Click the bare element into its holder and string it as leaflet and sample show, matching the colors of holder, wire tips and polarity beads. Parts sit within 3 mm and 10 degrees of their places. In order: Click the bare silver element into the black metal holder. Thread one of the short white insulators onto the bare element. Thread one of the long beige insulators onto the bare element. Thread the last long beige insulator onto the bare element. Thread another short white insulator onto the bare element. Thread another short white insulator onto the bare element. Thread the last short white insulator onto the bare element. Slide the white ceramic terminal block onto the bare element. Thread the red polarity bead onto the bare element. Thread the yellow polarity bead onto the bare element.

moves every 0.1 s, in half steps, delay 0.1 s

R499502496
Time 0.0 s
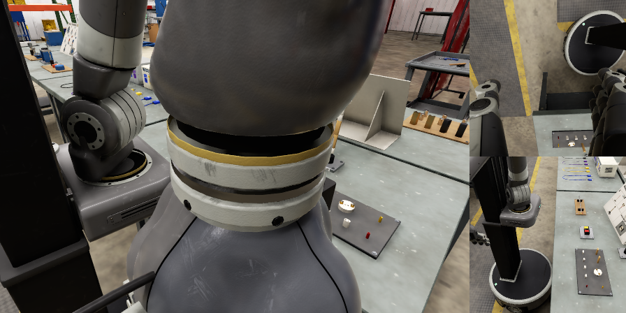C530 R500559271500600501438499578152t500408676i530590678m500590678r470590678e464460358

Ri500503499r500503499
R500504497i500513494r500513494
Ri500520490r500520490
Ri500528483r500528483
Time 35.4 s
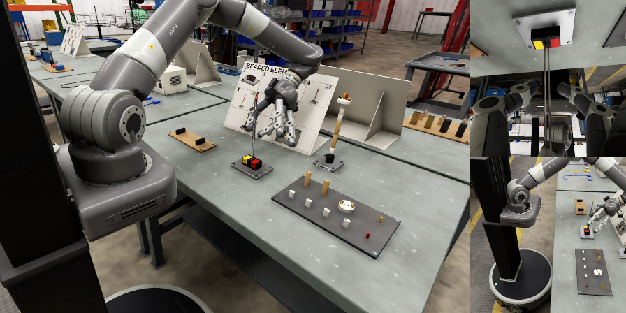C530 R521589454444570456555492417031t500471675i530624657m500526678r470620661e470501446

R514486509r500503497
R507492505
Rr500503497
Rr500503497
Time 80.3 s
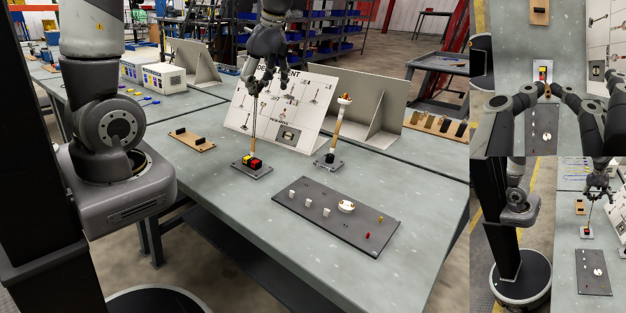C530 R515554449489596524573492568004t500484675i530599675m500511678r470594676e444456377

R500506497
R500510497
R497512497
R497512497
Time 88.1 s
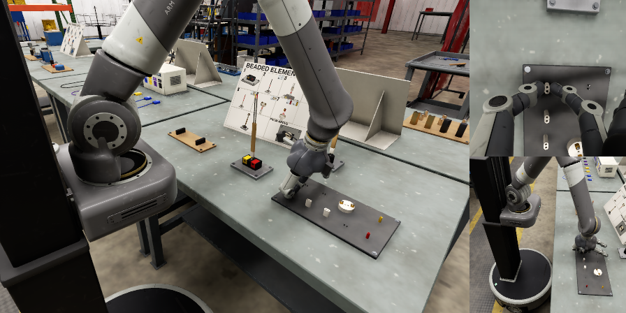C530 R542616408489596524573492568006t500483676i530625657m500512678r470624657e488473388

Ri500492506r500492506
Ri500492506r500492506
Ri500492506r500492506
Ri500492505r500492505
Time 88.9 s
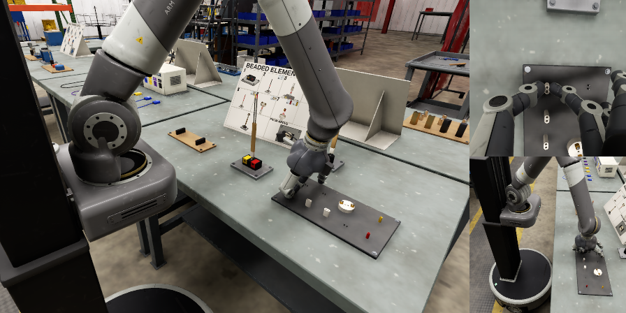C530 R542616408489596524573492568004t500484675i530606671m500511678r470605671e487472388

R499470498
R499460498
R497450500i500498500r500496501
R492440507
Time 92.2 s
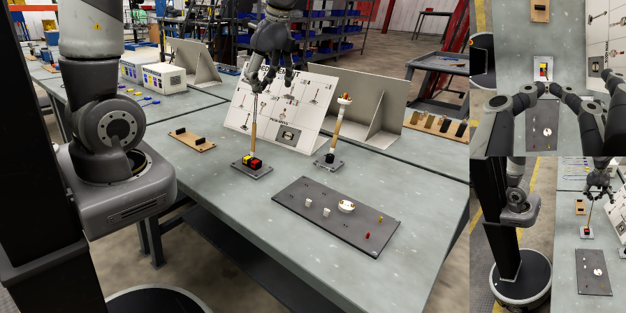C530 R517551446489596524573492568004t500484675i530594676m500511678r470595676e444456376

R495502504
R493502504
R491502502
R494502502
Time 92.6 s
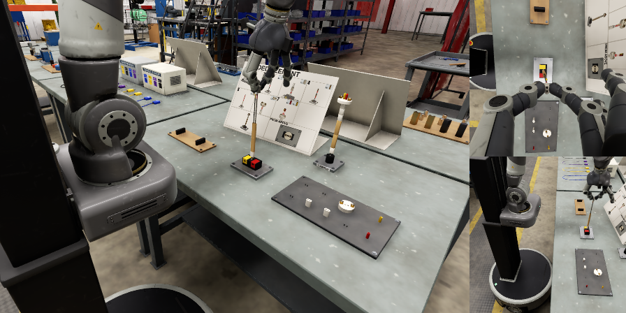C530 R516551447489596524573492568004t500484675i530594676m500511678r470595676e444456377

R494502502
R496504501
R496506501
Rt500506498m500493498
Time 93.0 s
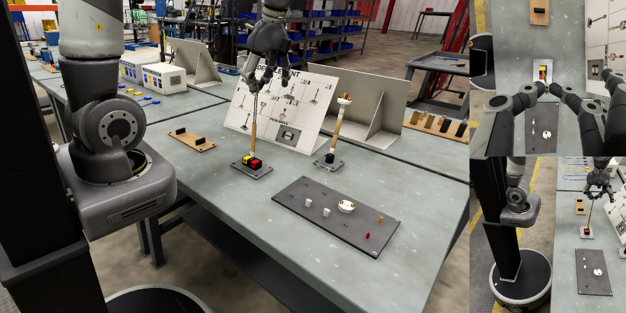C530 R515552448489596524573492568004t500484675i530594676m500511678r470595676e444456377

R499504498
hold
hold
hold
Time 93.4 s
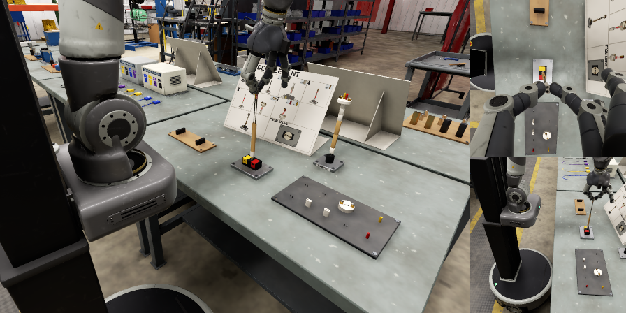C530 R515553449489596524573492568004t500485675i530594676m500512678r470595676e444456377

hold
R497502497
R496504495
R497506497
R499508496
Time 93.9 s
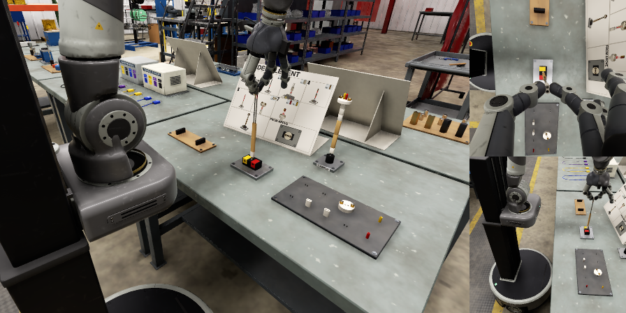C530 R515553449489596524573492568004t500485675i530594676m500512678r470595676e444456377

R499512496
R499512496
R499510498
R499508498
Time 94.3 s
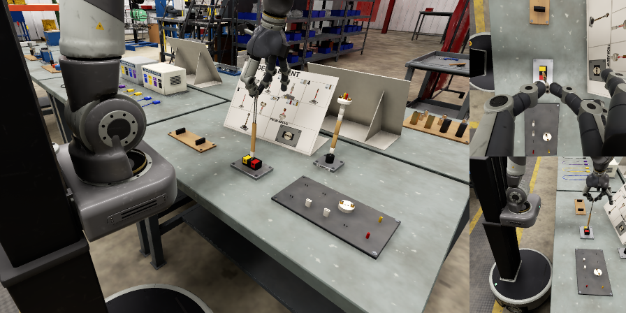C530 R515555448489596524573492568004t500485675i530594676m500512678r470595676e445456377

R500508497
R499510496
R499510496
R497508497
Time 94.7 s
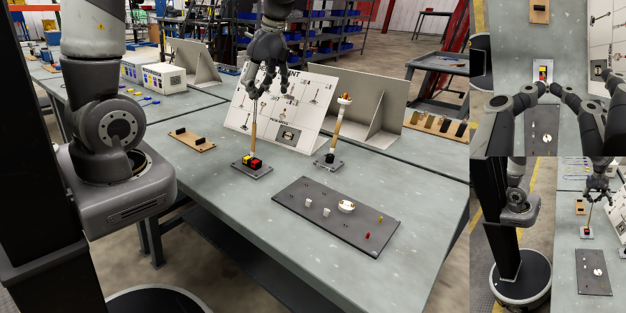C530 R515557448489596524573492568004t500485675i530594676m500512678r470595676e445456378

R497508497
R497506497
R497504497
hold
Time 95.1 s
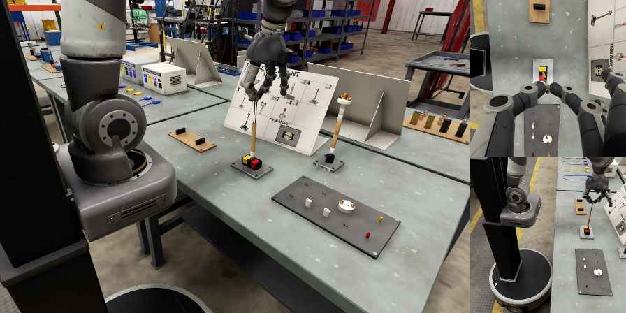C530 R515559448489596524573492568004t500485675i530594676m500512678r470595676e446456378

hold
Rt500503499m500494498
Rt500501499m500498499
Rt500499500m500501500
Rt500498500m500502500
Rt500497500m500503500
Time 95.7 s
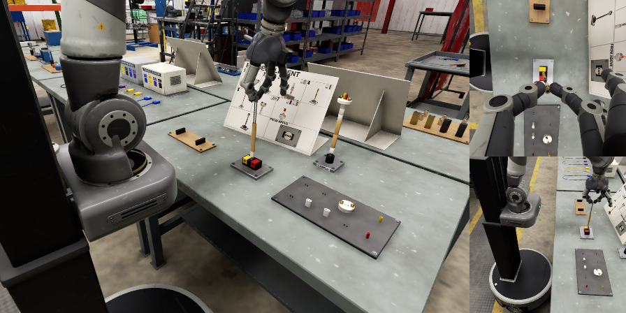C530 R515559448489596524573492568006t500484675i530594676m500513679r470595676e446456378

Rt500495500m500504500
Rt500492500i500514493m500509499r500515492
Rt500494500i500520489r500517491
Rm500505500r500517490
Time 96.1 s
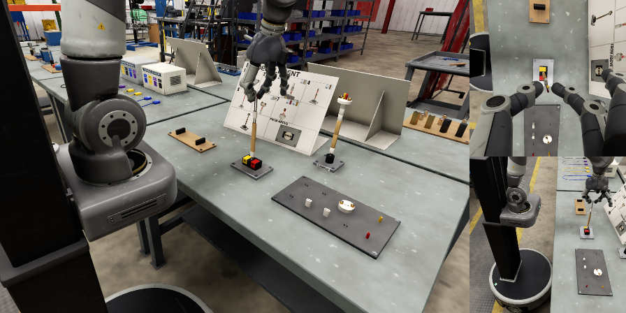C530 R515559448489596524573492568018t500478675i530601673m500519678r470602673e446456378

Ri500515489r500516489
Ri500512491r500513490
Rr500509492
Ri500506496r500505496
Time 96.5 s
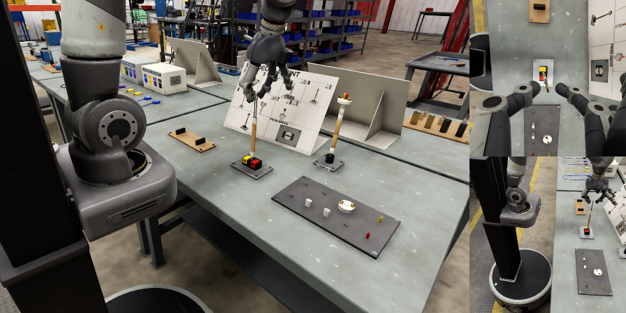C530 R515559448489596524573492568024t500476675i530619662m500523678r470620661e446456378

hold
Ri500501499
Rm500499499
R502500493t500502499i500500499m500494498r500499501
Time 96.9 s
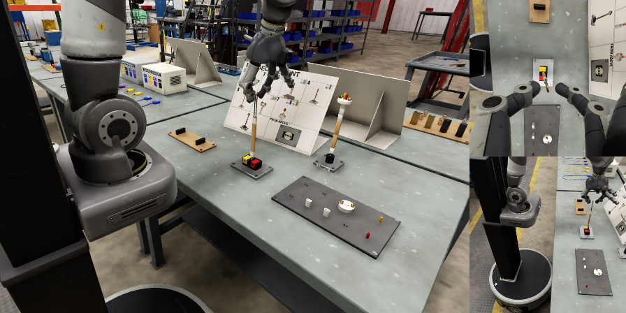C530 R515559448489596524573492568024t500476675i530623659m500523678r470624658e446456378

R506500489t500501500i500502498m500498500r500501499
R512500484t500502500m500497500r500500499
R520498477t500505499i500500499m500494498r500496503
R526498469t500500501i500505496m500501501r500503497
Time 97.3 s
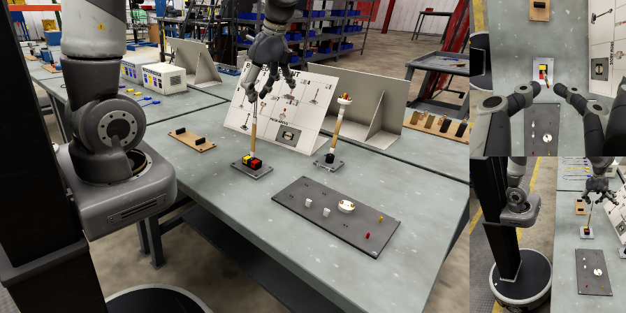C530 R517559447489596524573492568020t500477675i530620661m500520678r470623659e446456378

R532500461m500503501r500503497
R537506451t500498501i500508493r500507494
R541514443i500505496r500503497
R538522443r500505496
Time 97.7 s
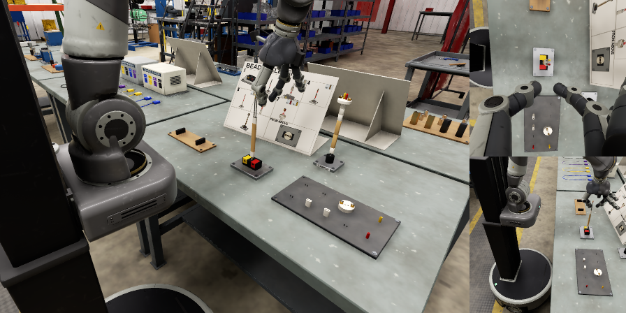C530 R524559439489596524573492568019t500477676i530623659m500520678r470620661e449456379

R535530443
R532536445
R530540447
R530546447
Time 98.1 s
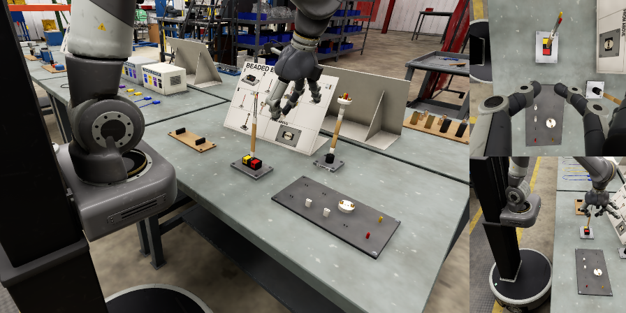C530 R532565427488596524573492568020t500477676i530625656m500521678r470624657e454457380

R527548449i500499500
R524548452
R523550453
R526552456i500501500
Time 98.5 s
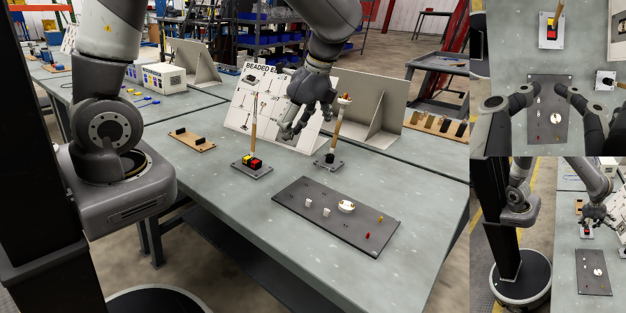C530 R539576415488596524573492568020t500477676i530624657m500521678r470624657e464460382

R525554459i500500501e566528530
R527556458i500500501
R526558456
R526560456
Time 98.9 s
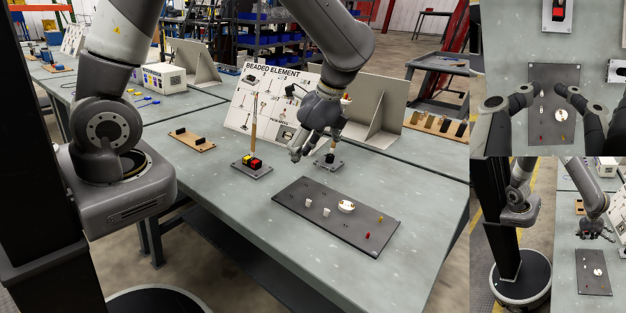C530 R545587407488596524573492568020t500477676i530625657m500521678r470624657e472463384

R522562462i500501499
R516564470
R511566477
R507562486
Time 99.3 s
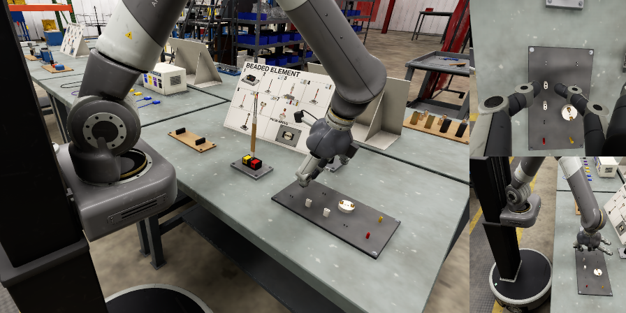C530 R550600399488596524573492568020t500477676i530623658m500521678r470624657e483469385

R500554494
R497544497
R499534498
R500522500
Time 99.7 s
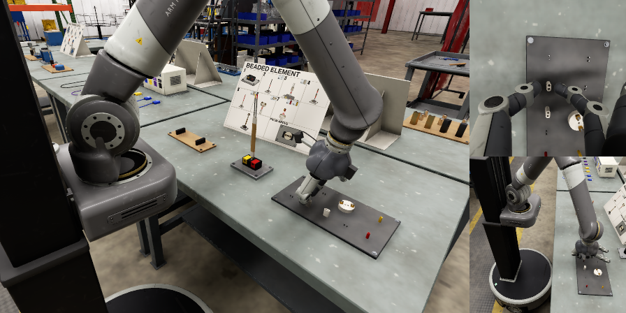C530 R551612398488596524573492568020t500477676i530623658m500521678r470624657e491474385

R499514498
hold
hold
R499502498
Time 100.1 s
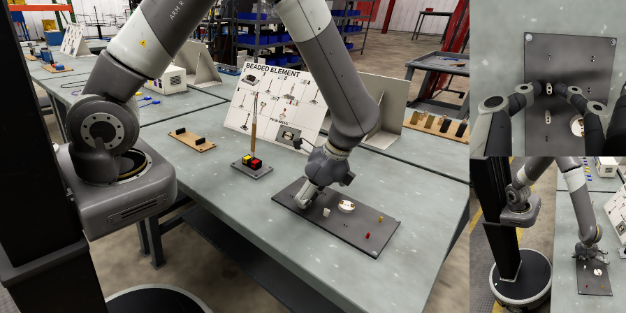C530 R551616398488596524573492568020t500477676i530623658m500521678r470624657e493476386

R499502498
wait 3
R499502498
hold
hold
R500502500t500505500m500495500
R503502500
Rt500505500m500495500
Rt500505500m500495500
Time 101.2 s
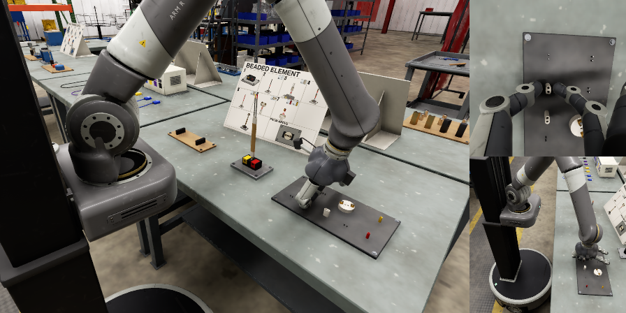C530 R551616398489596524573492568014t500480676i530623658m500518678r470624657e493476386

Rt500505500m500495500
Rt500505500m500495500
Rt500501500m500499500
Rt500502499i500500499m500495498r500498501
